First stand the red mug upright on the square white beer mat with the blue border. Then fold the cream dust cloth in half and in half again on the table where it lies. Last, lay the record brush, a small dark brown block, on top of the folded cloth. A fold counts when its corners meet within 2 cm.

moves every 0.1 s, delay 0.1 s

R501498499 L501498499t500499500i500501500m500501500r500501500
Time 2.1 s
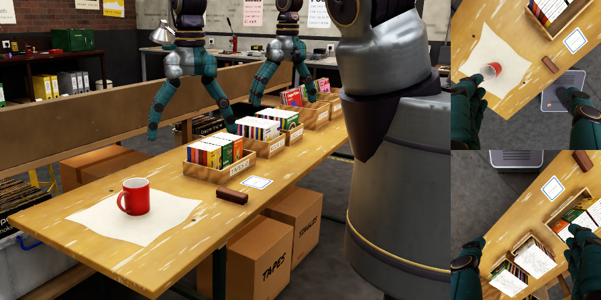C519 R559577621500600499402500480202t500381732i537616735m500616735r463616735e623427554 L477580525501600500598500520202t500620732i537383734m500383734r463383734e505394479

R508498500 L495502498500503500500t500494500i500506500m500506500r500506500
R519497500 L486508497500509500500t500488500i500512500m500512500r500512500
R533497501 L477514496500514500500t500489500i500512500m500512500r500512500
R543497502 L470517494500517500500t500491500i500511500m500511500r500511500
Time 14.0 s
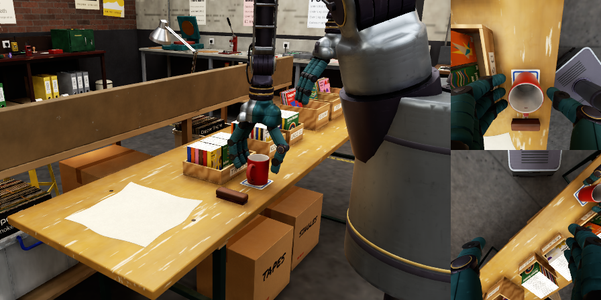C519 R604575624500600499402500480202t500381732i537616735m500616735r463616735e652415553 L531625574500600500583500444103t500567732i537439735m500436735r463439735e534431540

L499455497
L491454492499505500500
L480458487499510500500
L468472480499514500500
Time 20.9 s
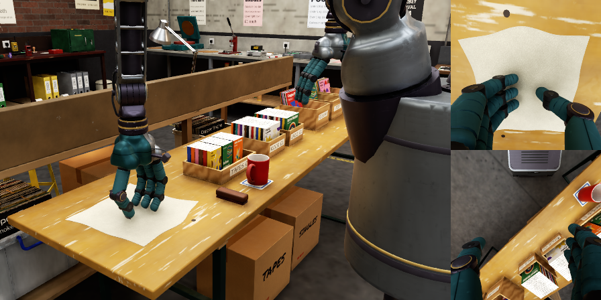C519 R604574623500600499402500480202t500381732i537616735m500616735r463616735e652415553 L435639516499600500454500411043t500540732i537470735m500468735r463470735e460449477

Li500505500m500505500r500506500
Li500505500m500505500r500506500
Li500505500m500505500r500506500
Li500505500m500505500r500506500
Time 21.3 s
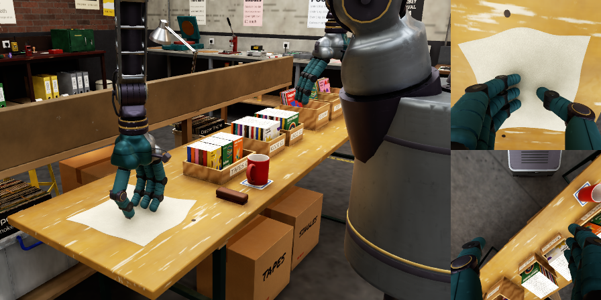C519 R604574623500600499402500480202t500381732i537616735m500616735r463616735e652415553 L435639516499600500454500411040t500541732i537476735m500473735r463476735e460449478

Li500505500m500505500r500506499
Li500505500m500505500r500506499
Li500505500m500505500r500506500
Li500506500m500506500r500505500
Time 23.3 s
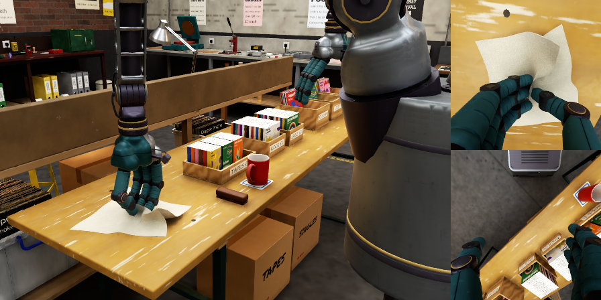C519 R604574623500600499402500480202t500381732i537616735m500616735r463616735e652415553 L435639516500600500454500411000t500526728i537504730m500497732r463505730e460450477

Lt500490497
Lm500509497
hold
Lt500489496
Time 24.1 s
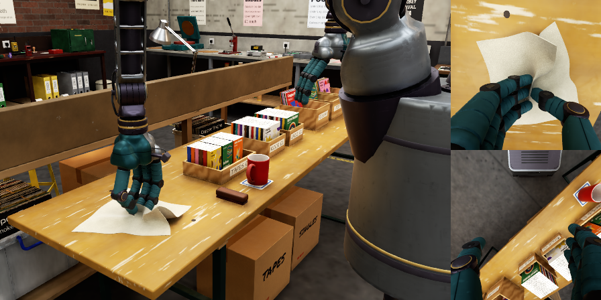C519 R604574623500600499402500480202t500381732i537616735m500616735r463616735e652415553 L435638515500600500454500411000t500526728i537504730m500497733r463506730e460449477

L500467497
L499459495
L497453492
L495451489
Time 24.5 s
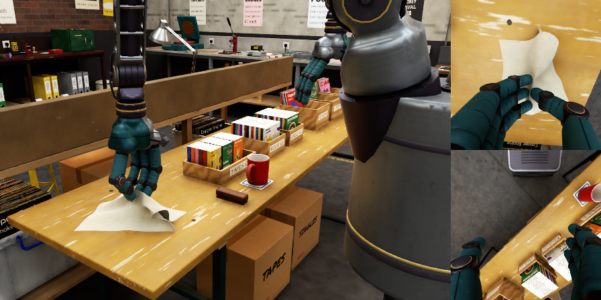C519 R604574623500600499402500480202t500381732i537616735m500616735r463616735e652415553 L435624514499600501454500411000t500526728i537504730m500497733r463506729e463439472

L492453483e506474466
L490456478e506477464
L485460471e506481466
L485465469e507483469
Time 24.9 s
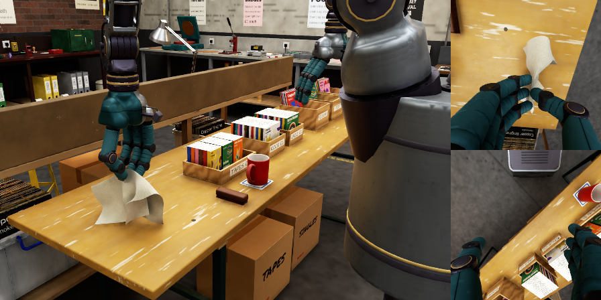C519 R604574623500600499402500480202t500381732i537616735m500616735r463616735e652415553 L431605507498600501454500411000t500525728i537504730m500497733r463506729e468425460

L485471470e505488473
L488477475e504492479
L493486485500500499500e501497489
L498494494e499502497
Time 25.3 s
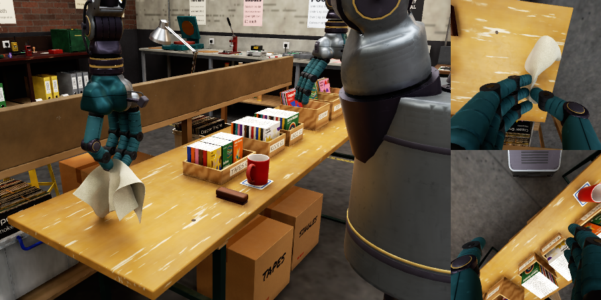C519 R604574623500600499402500480202t500381732i537616735m500616735r463616735e652415553 L425594496499600501453500411000t500525728i537504730m500497734r463506729e472417448

Le497504502
hold
hold
hold
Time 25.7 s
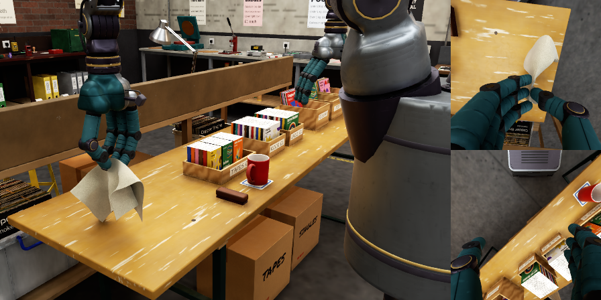C519 R603574624500600499402500480202t500381732i537616735m500616735r463616735e652415553 L425594496500600501454501411000t500525728i537504730m500497734r463506729e472417447

L501498499
hold
hold
hold
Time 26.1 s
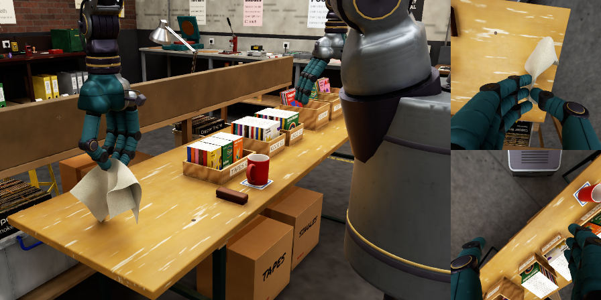C519 R604574623500600499402500480202t500381732i537616735m500616735r463616735e652415553 L425594495500600501454501411000t500525728i537504730m500497734r463506729e472417447

hold
hold
hold
hold
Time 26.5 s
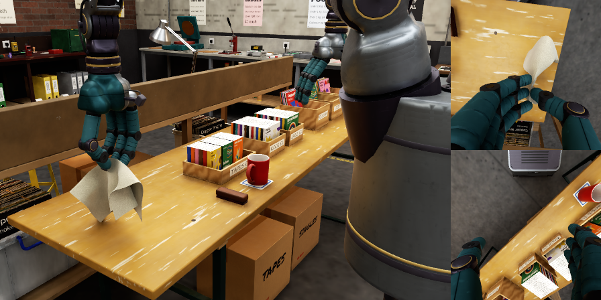C519 R604574623500600499402500480202t500381732i537616735m500616735r463616735e652415553 L425594495500600501454501411000t500525728i537504730m500497734r463506729e472417447

hold
hold
hold
hold
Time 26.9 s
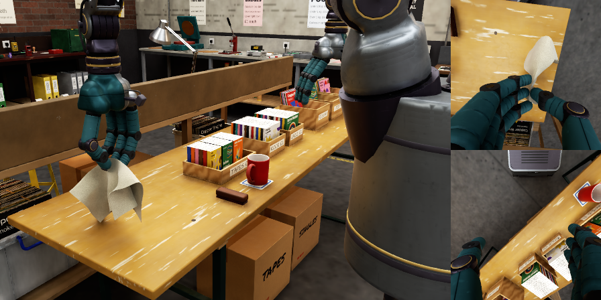C519 R604574623500600499402500480202t500381732i537616735m500616735r463616735e652415553 L425594495500600501453501411000t500525728i537504730m500497734r463506729e472417447

hold
hold
hold
hold
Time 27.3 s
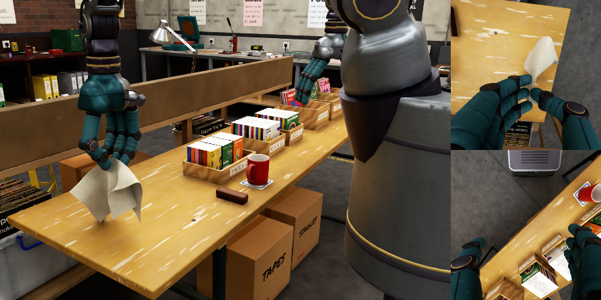C519 R604574623500600499402500480202t500381732i537616735m500616735r463616735e652415553 L425594495500600501454501411000t500525728i537504730m500497734r463506729e472417447

hold
hold
hold
hold
hold
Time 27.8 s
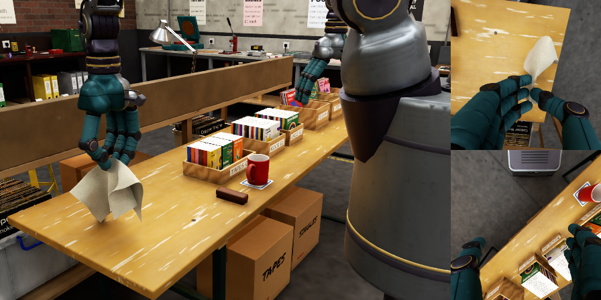C519 R604574623500600499402500480202t500381732i537616735m500616735r463616735e652415553 L425594495500600501454501411000t500525728i537504730m500497734r463506729e472417447

hold
L506495494500492500500
L512492489500485500500
L514490486500482500500
L514491486500481500500
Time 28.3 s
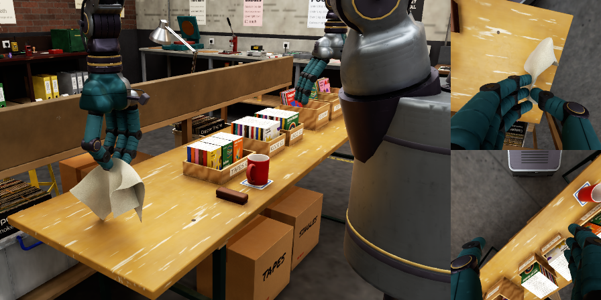C519 R604574623500600499402500480202t500381732i537616735m500616735r463616735e652415553 L427593494500600501463501407000t500525728i537504730m500497734r463506729e474415447

L513491486500481500500
L514492487500482499500
L514492487500482499500
L514492487499482499500
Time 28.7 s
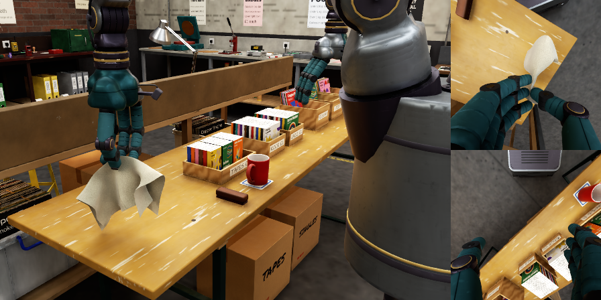C519 R604574623500600499402500480202t500381732i537616735m500616735r463616735e652415553 L432590488499600501490501400000t500525728i537504730m500497734r463506729e479409447

L514493487499482499500
L514493487499482499500
L515495486500482499500
L515495486500482499500
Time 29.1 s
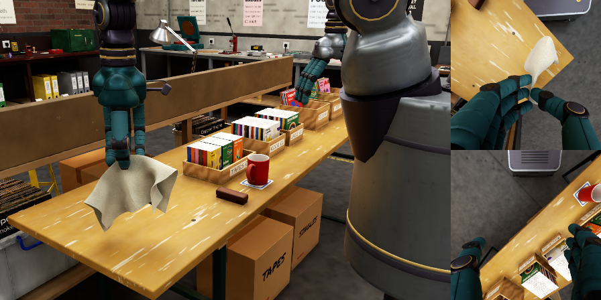C519 R604574623500600499402500480202t500381732i537616735m500616735r463616735e652415553 L438588483499600500518500402000t500525728i537504730m500497734r463506729e483404447

L515496487500482499500
L515497486499482499500
L515499486499482499500
L515499487499482499500
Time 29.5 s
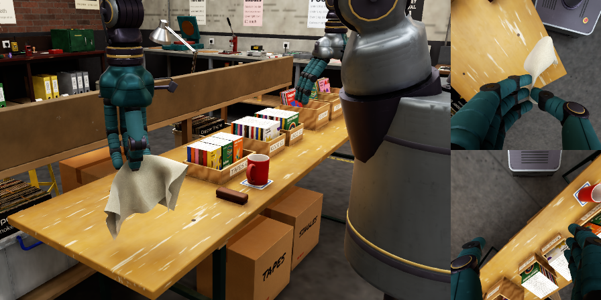C519 R604574623500600499402500480202t500381732i537616735m500616735r463616735e652415553 L444587477500600500544500410000t500525728i537504730m500497734r463506729e486401447

L514499486499482500500
L515499486500482500500
L515499487500482500500
L516500486500482499500
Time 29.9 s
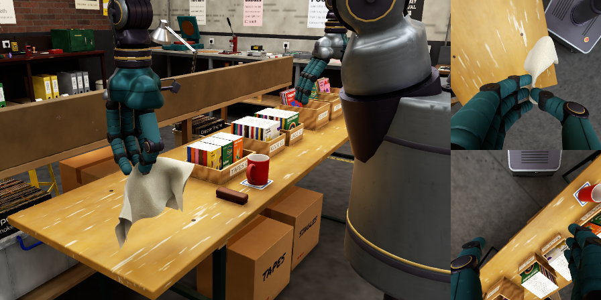C519 R604574623500600499402500480202t500381732i537616735m500616735r463616735e652415553 L449587472500600500567500425000t500525728i537504730m500497734r463506729e489399447

L518501484499485499500
L520504481499489500500
L519510483500494500500
L515515487
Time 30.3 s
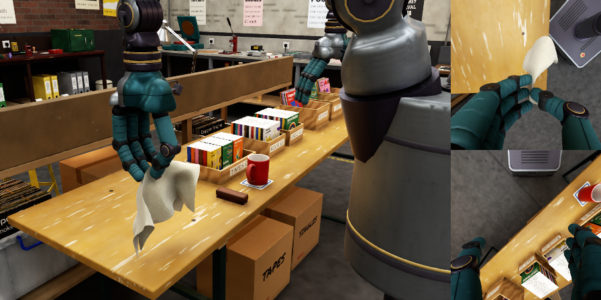C519 R604574623500600499402500480202t500381732i537616735m500616735r463616735e652415553 L456589466500600500582500442000t500525728i537504730m500497734r463506729e491397447

L508511492
L503505498
L495506504
L488512509
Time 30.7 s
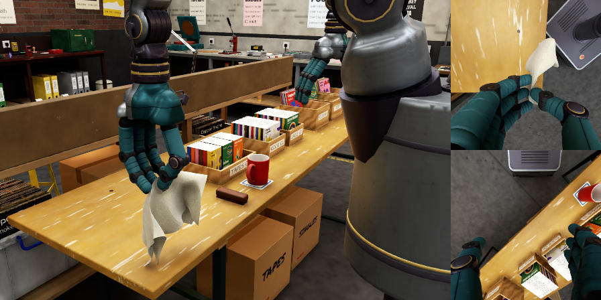C519 R604574623500600499402500480202t500381732i537616735m500616735r463616735e652415553 L460594462500600500583500444000t500525728i537504730m500497734r463506729e488400448

L481518513
L477520515
L475520517
L474519518
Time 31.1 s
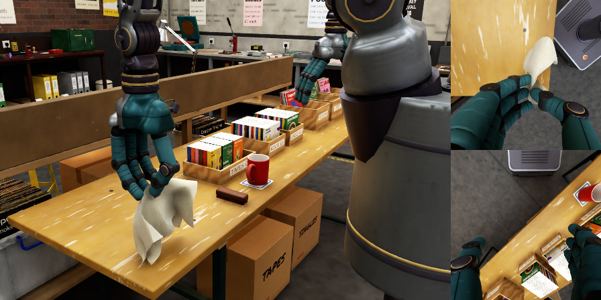C519 R604574624500600499402500480202t500381732i537616735m500616735r463616735e652415553 L453601467501600500583499444000t500525728i537504730m500497734r463506729e480408452

L474518518
L473517518
L474518517
L474520517500500501500
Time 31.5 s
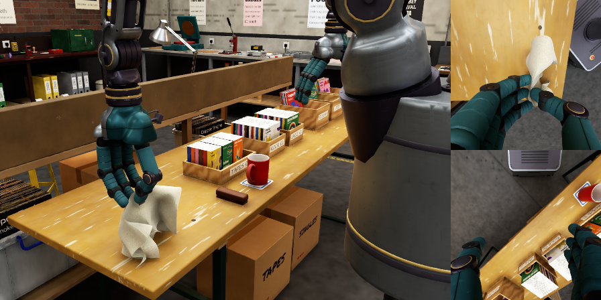C519 R604574623500600500402500480202t500381732i537616735m500616735r463616735e652415553 L441610475502600499583498444000t500525728i537504730m500497734r463506729e472418457

L476521516497500497500e480534512
L476521515494500493500e478541513
L476521514492500489500e477549518
L478522515492500488500
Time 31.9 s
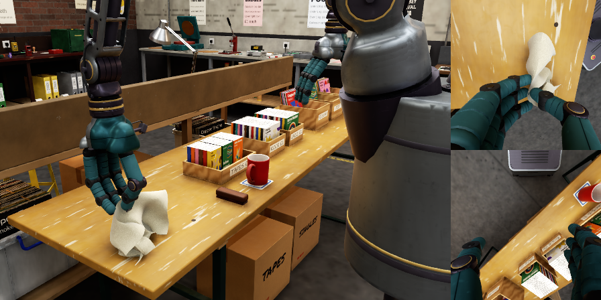C519 R604574623500600500402500480202t500381732i537616735m500616735r463616735e652415553 L430620482509599494582490444000t500525728i537504730m500497734r463506729e464432462

L479521516492500489500
L480519514491500489500
L481516513492500490500
L483515512493500492500
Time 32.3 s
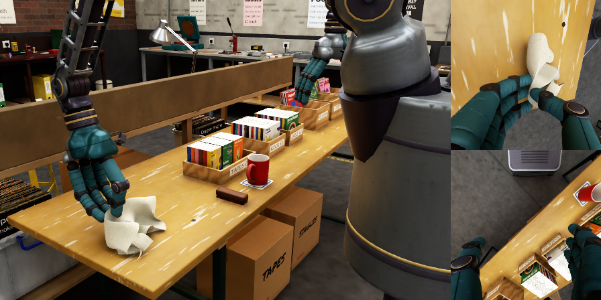C519 R604574623500600500402500480202t500381732i537616735m500616735r463616735e652415553 L421628488529594481578466447000t500525728i537504730m500497734r463506729e455457471

L485514510494500493500
L487511509495501494500
L489509507495501495500
L490508507496500496500
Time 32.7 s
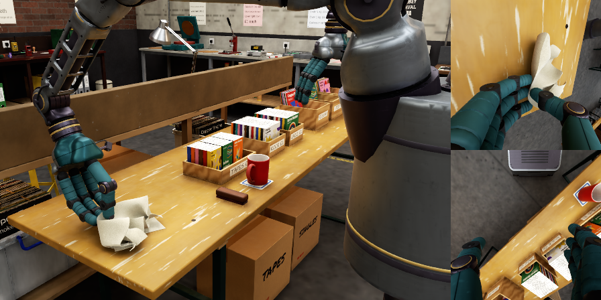C519 R604574623500600500402500480202t500381732i537616735m500616735r463616735e652414553 L415634493542587473572450451000t500525728i537504730m500497734r463506729e453484478

L492507507496500496500
L495504504
L500501501499501500500
hold
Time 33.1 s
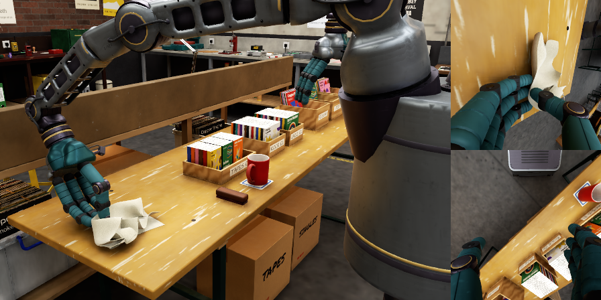C519 R604574624500600500402500480202t500381732i537616735m500616735r463616735e652414553 L411637496548582469568442454000t500525728i537504730m500497734r463506729e456506483

hold
L501498499
hold
hold
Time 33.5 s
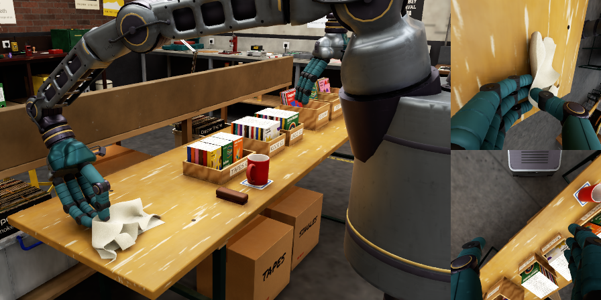C519 R604574623500600499402500480202t500381732i537616735m500616735r463616735e652415553 L411637496547582468568443454000t500525728i537504730m500497734r463506729e456506483

hold
hold
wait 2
L501495499t500492497i500498500m500506496r500496501
L501492499t500498500i500484503m500492499r500482504
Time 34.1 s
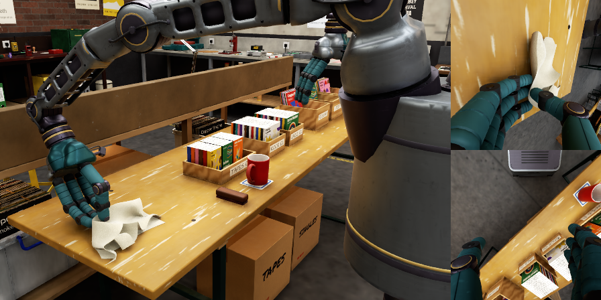C519 R604574623500600499402500480202t500381732i537616735m500616735r463616735e652415553 L411638496547582468568443454000t500525728i537504730m500497734r463506729e456506483

Lt500505503i500476503m500484500r500477504
Lt500509504i500481502m500483501r500472504
L503498499500499499500i500480502m500480502r500480502
Lm500487501r500487501
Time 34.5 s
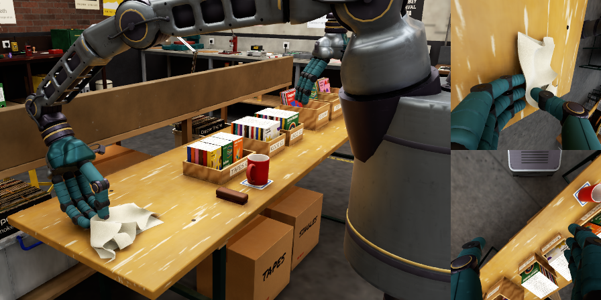C519 R604574623500600499402500480202t500381732i537616735m500616735r463616735e652415553 L411636496547582468568443454016t500528730i537483733m500483733r463483734e456504483

hold
hold
hold
L502498498
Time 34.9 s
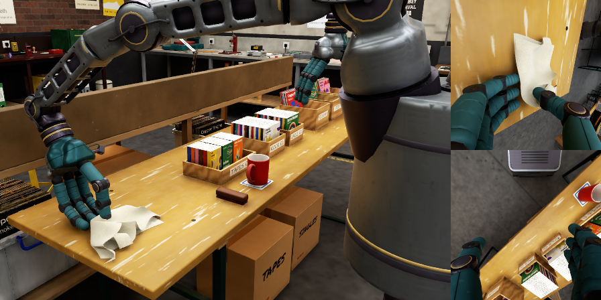C519 R604574623500600499402500480202t500381732i537616735m500616735r463616735e652415553 L411636496548582469568443455033t500532732i537471734m500471734r463471734e456505483

Li500499500m500498500r500498500
Li500498500
hold
hold
Li500499501m500499501
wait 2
R492497493499502501500t500505500i500495500m500495500r500495500 L498488501r500499501
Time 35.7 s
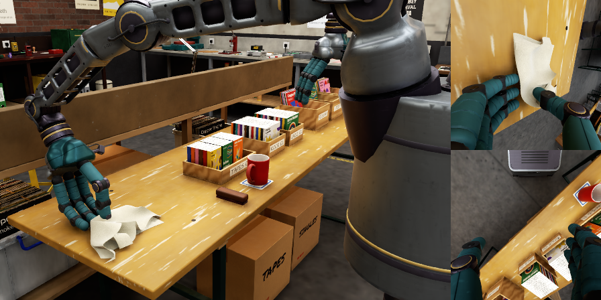C519 R604574623500600499402500480202t500381732i537616735m500616735r463616735e652415553 L411636495548582469568443454033t500532732i537471735m500470734r463470734e456505483

R481496485498503502500t500511500i500489500m500489500r500489500 L495477503
R470494477498505502500t500511500i500489500m500489500r500489500 L491463506
R463493471497506502500t500509499i500489499m500489499r500489499 L491456506r500501500
R459492467496507503500t500507499i500489499m500489499r500489499 L492452505500498502500m500501500
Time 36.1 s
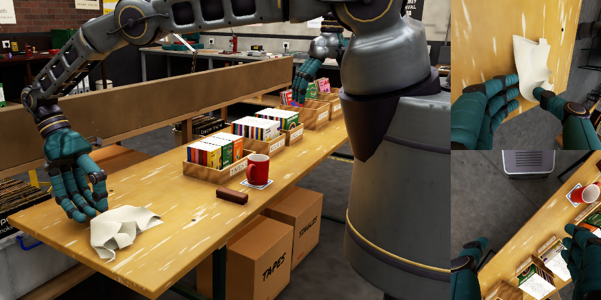C519 R596573618498600497401498485187t500391732i537606735m500606735r463606735e650414552 L408628497548582469568443454034t500532732i537470735m500470735r463469735e455501483

R457492467496507504500t500506500i500489500m500489500r500489500e480500495 L497454502499495503500i500500499
R457492467495507504500t500507500i500488500m500488500r500488500e480501495 L500459499499490505500
R456492466495506504500t500508500i500487500m500487500r500487500 L501466498500486507500
R456492466495506504500t500508500i500488500m500488500r500488500 L503470496501484508500
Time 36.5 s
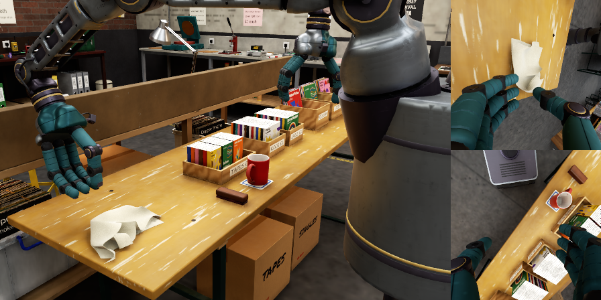C519 R578571605494600492400493496164t500399732i537592735m500592735r463592735e642411548 L406611499545584471574446460033t500532732i537470734m500471735r463470735e454482481

R456492466495507504500t500509500i500488500m500488500r500488500 L505471494501483509500
R456492466495507505500t500509499i500488500m500488500r500488500 L509474488501483509500
R456492467496507505500t500510499i500488500m500488500r500488500 L513478484501484509500
R456492466496507505500t500511500i500488500m500488500r500488500 L517486480501484508500
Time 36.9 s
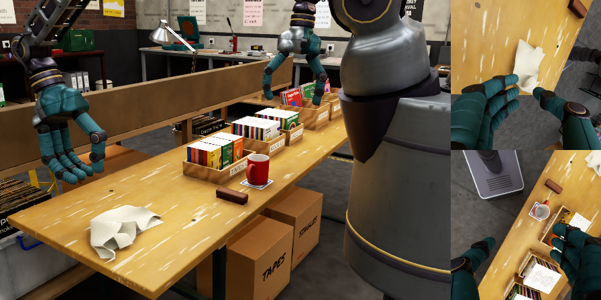C519 R558568591488598487401489507138t500409732i537576734m500576734r463576734e635411545 L407600497539590482588458479033t500532732i537470734m500471735r463470735e457456474

R456492466495507505500t500511500i500488500m500488500r500488500 L518492478501484508500
R456492467495507505500t500512500i500488500m500488500r500488500 L518497476500484508500e510467480
R455492468495507505500t500512500i500488500m500488500r500488500 L518497477500484508500e511470482
R454492468496507505500t500512500i500488500m500488500r500488500 L519497478501485508500
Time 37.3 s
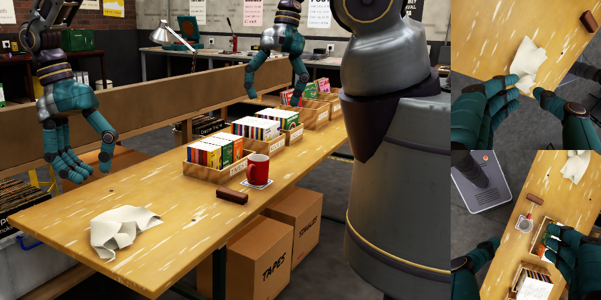C519 R539566577482597482403485519111t500422732i537561734m500561734r463561734e627411542 L414598488529595491596471501033t500532732i537470734m500471735r463470735e462436465

R455494469496507504500t500512500i500488500m500488500r500488500 L519498478501485508500
R454494470496507505500t500512500i500489500m500489500r500489500 L519498477500484509500
R453493471496507505500t500512500i500495500m500495500r500495500 L519498478500484509500
R453494472496507505500t500512500i500496500m500496500r500496500 L520498478500485508500
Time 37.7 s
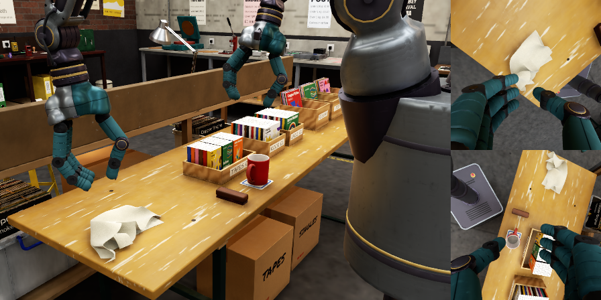C519 R518563564475595479406482530082t500436732i537546735m500546735r463546735e619412539 L421598479517598497596484524033t500532732i537470734m500471735r463470735e469423459

R452495473496507505500t500512500 L520498478500485508500
R451495474496508505500t500512500e475511494 L519499478500485508500
R451495475496508506500t500504500i500497500m500497500r500497500e474511492 L518499480500486508500
R451495476496507506500t500501500i500500501m500500501r500500501e475513493 L512498487500491504500
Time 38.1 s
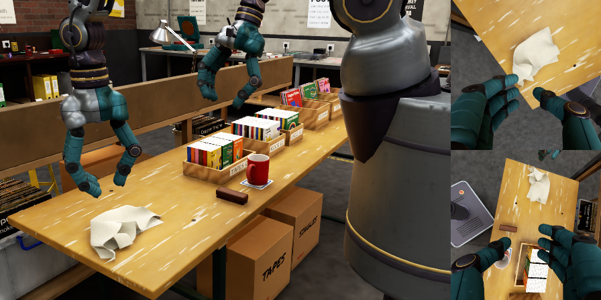C519 R497562552469592476411481541065t500449732i537543734m500543734r463543734e608416536 L428598471504600500589496545033t500532732i537470734m500471735r463470735e476413456

R450495476497507505500t500502500i500499500m500499500r500499500e475516494
R449496476497508505500t500509498i500497499m500497499r500497499e475516493 L500498499499500499500
R450496477496508506500t500503500i500501500m500501500r500501500e474516491 L500499500
R450495477496508506500t500501500e475517491
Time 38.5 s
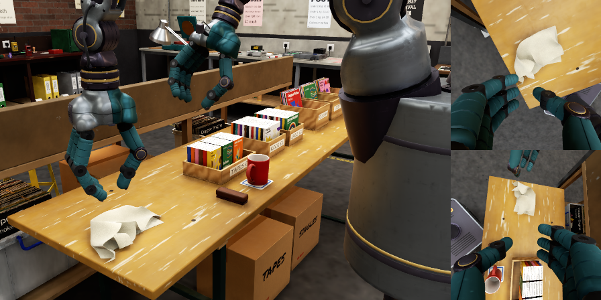C519 R475560542462589475417480552059t500453732i537541734m500541734r463541734e597421532 L431598467500600501585500552033t500532732i537470734m500471735r463470735e478410455

R452495477497508506500
R457496478497507505500i500501500m500501500r500501500
R464496482498506505500
R479497491
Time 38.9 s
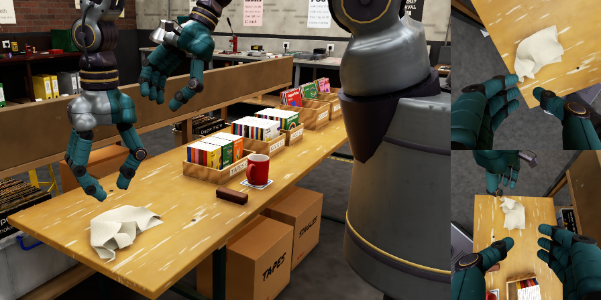C519 R455559532455585473424479562059t500455732i537543735m500543735r463543735e586427527 L431599467500600500585500552033t500532732i537470734m500471735r463470735e478411456

R493497497
hold
R503497501 L502497500
hold
